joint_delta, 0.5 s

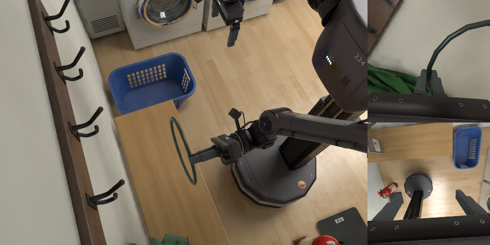R joints -19 146 44 105 -83 53 140, 429 -226 963, 0 0 -100, 0 -100 0, 110. L joints 128 14 -143 112 -39 -70 125, 647 104 881, 100 0 0, 0 -57 -82, 9. Torso joints 934. Camera 769 332 1697, -15 -38 -91, -94 35 1

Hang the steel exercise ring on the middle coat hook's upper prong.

R499499501502502498503500 L556548534509515559434491 T502
